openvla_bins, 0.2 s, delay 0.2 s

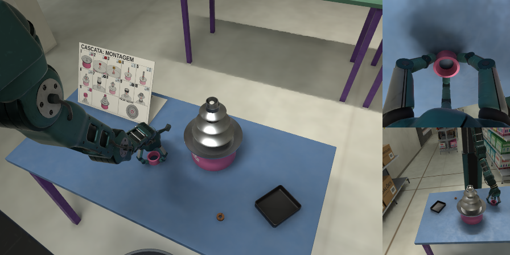R -157 122 1284, 7 66 75, 10 74 -66, 51, tips 0 -33 153, 29 17 153, -30 17 153. Camera 1781, -7 -65 -75

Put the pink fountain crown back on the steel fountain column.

128 127 127 128 128 128 57 128 134 126 121 124 125 135 124 125
